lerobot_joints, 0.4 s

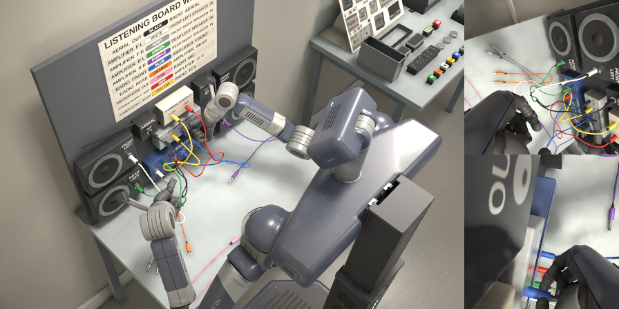R joints 4 52 -31 72 37 -89 147, 627 6 223, 47 79 -41, -8 -42 -90, 1, tips 15 35 106, 18 57 109, 7 46 62, -10 43 55, -22 42 51. L joints 84 62 -44 119 101 -97 135, 394 247 405, 45 -88 -15, -25 -29 92, 12, tips 18 -28 106, 18 -67 108, 7 -44 74, -10 -40 66, -21 -39 59. Torso joints 571. Base. Camera -272 718 1571, 42 -45 -79, -71 -70 2
{"right_j1.pos": 4.3, "right_j2.pos": 52.3, "right_j3.pos": -31.0, "right_j4.pos": 72.1, "right_j5.pos": 37.1, "right_j6.pos": -89.2, "right_j7.pos": 146.9, "right_grip.pos": 1, "right_thumb_x.pos": 14.9, "right_thumb_y.pos": 35.4, "right_thumb_z.pos": 105.6, "right_index_x.pos": 18.4, "right_index_y.pos": 56.5, "right_index_z.pos": 108.7, "right_middle_x.pos": 6.8, "right_middle_y.pos": 45.5, "right_middle_z.pos": 62.4, "right_ring_x.pos": -10.2, "right_ring_y.pos": 43.0, "right_ring_z.pos": 55.5, "right_little_x.pos": -22.3, "right_little_y.pos": 41.6, "right_little_z.pos": 51.0, "left_j1.pos": 83.7, "left_j2.pos": 62.2, "left_j3.pos": -43.6, "left_j4.pos": 119.3, "left_j5.pos": 101.0, "left_j6.pos": -97.3, "left_j7.pos": 135.2, "left_grip.pos": 13, "left_thumb_x.pos": 17.7, "left_thumb_y.pos": -27.7, "left_thumb_z.pos": 106.1, "left_index_x.pos": 17.7, "left_index_y.pos": -66.7, "left_index_z.pos": 107.9, "left_middle_x.pos": 6.6, "left_middle_y.pos": -43.6, "left_middle_z.pos": 74.1, "left_ring_x.pos": -9.6, "left_ring_y.pos": -39.9, "left_ring_z.pos": 65.7, "left_little_x.pos": -21.2, "left_little_y.pos": -38.8, "left_little_z.pos": 59.3, "t1.pos": 571.1, "forward.pos": 0.0, "left.pos": 0.0, "turn_left.pos": 0.0}

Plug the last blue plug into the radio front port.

{"right_j1.pos": 4.6, "right_j2.pos": 51.3, "right_j3.pos": -31.0, "right_j4.pos": 73.9, "right_j5.pos": 36.5, "right_j6.pos": -89.4, "right_j7.pos": 147.3, "right_grip.pos": 0, "right_thumb_x.pos": 19.8, "right_thumb_y.pos": 52.9, "right_thumb_z.pos": 95.9, "right_index_x.pos": 22.7, "right_index_y.pos": 38.6, "right_index_z.pos": 97.1, "right_middle_x.pos": 6.8, "right_middle_y.pos": 45.1, "right_middle_z.pos": 62.8, "right_ring_x.pos": -10.6, "right_ring_y.pos": 42.3, "right_ring_z.pos": 55.9, "right_little_x.pos": -21.5, "right_little_y.pos": 42.0, "right_little_z.pos": 50.7, "left_j1.pos": 83.8, "left_j2.pos": 62.1, "left_j3.pos": -43.6, "left_j4.pos": 119.4, "left_j5.pos": 101.1, "left_j6.pos": -97.3, "left_j7.pos": 135.2, "left_grip.pos": 13, "left_thumb_x.pos": 17.6, "left_thumb_y.pos": -28.1, "left_thumb_z.pos": 106.0, "left_index_x.pos": 18.0, "left_index_y.pos": -66.8, "left_index_z.pos": 107.1, "left_middle_x.pos": 6.7, "left_middle_y.pos": -43.6, "left_middle_z.pos": 74.2, "left_ring_x.pos": -9.6, "left_ring_y.pos": -39.8, "left_ring_z.pos": 65.6, "left_little_x.pos": -21.0, "left_little_y.pos": -38.7, "left_little_z.pos": 59.3, "t1.pos": 571.2, "forward.pos": 0.2, "left.pos": 0.0, "turn_left.pos": 0.0}
